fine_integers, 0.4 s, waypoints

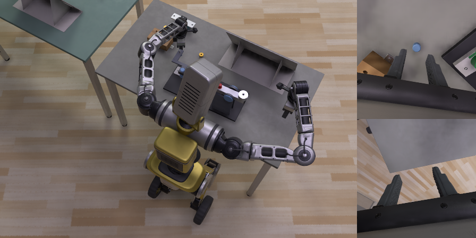R 379 -360 275, 0 0 -100, 100 0 0, 59. L 582 350 69, 0 0 -100, -85 -53 0, 38. Base. Camera -574 -327 1826, 38 23 -90, 50 -86 -1
37936,-35966,27505,22225,22185,64,5945,58179,35026,6881,27436,-15227,-19,3833,0,0,0

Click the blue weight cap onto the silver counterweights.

37950,-35942,27469,22219,22179,23,5945,57741,35091,1415,27446,-15223,-13,3833,-13,-3,-3
